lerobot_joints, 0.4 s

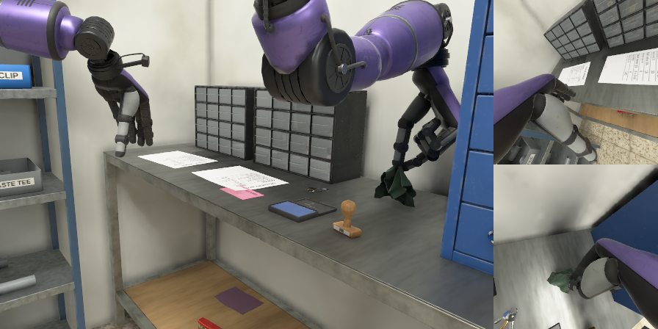R joints 28 18 35 76 -9 -104 55, 658 -804 1007, 5 48 -87, -10 -87 -49, 0, tips 26 71 216, 29 95 218, 12 78 110, -18 75 98, -39 73 89. L joints 62 13 -92 87 25 -75 85, 764 -25 1008, 0 0 -100, -100 0 0, 168, tips 26 19 216, 37 -182 218, 7 -183 219, -22 -184 213, -49 -181 180. Torso joints 794. Camera -349 -502 1207, 97 11 -22, 11 -99 1
{"right_j1.pos": 28.1, "right_j2.pos": 18.1, "right_j3.pos": 35.2, "right_j4.pos": 76.3, "right_j5.pos": -9.0, "right_j6.pos": -104.1, "right_j7.pos": 54.7, "right_grip.pos": 0, "right_thumb_x.pos": 26.2, "right_thumb_y.pos": 71.3, "right_thumb_z.pos": 215.8, "right_index_x.pos": 28.7, "right_index_y.pos": 95.0, "right_index_z.pos": 217.9, "right_middle_x.pos": 11.7, "right_middle_y.pos": 78.4, "right_middle_z.pos": 109.8, "right_ring_x.pos": -18.0, "right_ring_y.pos": 75.1, "right_ring_z.pos": 98.0, "right_little_x.pos": -38.8, "right_little_y.pos": 73.2, "right_little_z.pos": 88.9, "left_j1.pos": 62.5, "left_j2.pos": 13.4, "left_j3.pos": -91.7, "left_j4.pos": 87.5, "left_j5.pos": 25.3, "left_j6.pos": -74.8, "left_j7.pos": 84.8, "left_grip.pos": 100, "left_thumb_x.pos": 26.4, "left_thumb_y.pos": 18.6, "left_thumb_z.pos": 216.2, "left_index_x.pos": 36.8, "left_index_y.pos": -182.5, "left_index_z.pos": 218.3, "left_middle_x.pos": 7.0, "left_middle_y.pos": -183.1, "left_middle_z.pos": 219.2, "left_ring_x.pos": -21.9, "left_ring_y.pos": -183.9, "left_ring_z.pos": 212.8, "left_little_x.pos": -49.0, "left_little_y.pos": -180.8, "left_little_z.pos": 180.0, "t1.pos": 794.3}

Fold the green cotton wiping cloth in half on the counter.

{"right_j1.pos": 27.4, "right_j2.pos": 18.3, "right_j3.pos": 35.5, "right_j4.pos": 77.3, "right_j5.pos": -8.2, "right_j6.pos": -104.9, "right_j7.pos": 53.1, "right_grip.pos": 0, "right_thumb_x.pos": 28.1, "right_thumb_y.pos": 88.2, "right_thumb_z.pos": 209.8, "right_index_x.pos": 31.5, "right_index_y.pos": 80.0, "right_index_z.pos": 212.5, "right_middle_x.pos": 11.5, "right_middle_y.pos": 78.6, "right_middle_z.pos": 110.0, "right_ring_x.pos": -18.4, "right_ring_y.pos": 75.6, "right_ring_z.pos": 97.5, "right_little_x.pos": -37.6, "right_little_y.pos": 72.5, "right_little_z.pos": 89.0, "left_j1.pos": 62.5, "left_j2.pos": 13.4, "left_j3.pos": -91.7, "left_j4.pos": 87.5, "left_j5.pos": 25.2, "left_j6.pos": -74.8, "left_j7.pos": 84.9, "left_grip.pos": 100, "left_thumb_x.pos": 26.4, "left_thumb_y.pos": 18.6, "left_thumb_z.pos": 216.2, "left_index_x.pos": 36.8, "left_index_y.pos": -182.5, "left_index_z.pos": 218.3, "left_middle_x.pos": 7.0, "left_middle_y.pos": -183.1, "left_middle_z.pos": 219.2, "left_ring_x.pos": -21.9, "left_ring_y.pos": -183.9, "left_ring_z.pos": 212.8, "left_little_x.pos": -49.0, "left_little_y.pos": -180.8, "left_little_z.pos": 180.0, "t1.pos": 794.3}
